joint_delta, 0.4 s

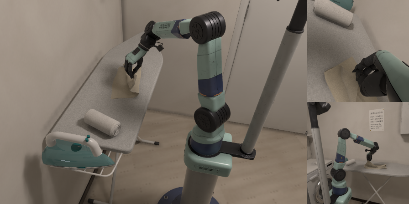R joints 33 15 -11 99 45 71 -105, 422 -209 986, 2 2 -100, 72 69 3, 0, tips 20 63 111, 23 68 128, 4 60 127, -13 57 121, -28 58 110. Camera 115 879 1762, 14 -75 -65, -98 -21 3

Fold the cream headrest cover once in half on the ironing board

R379560528396333491617500t505516487i498487497m500496498r500500500l500500500
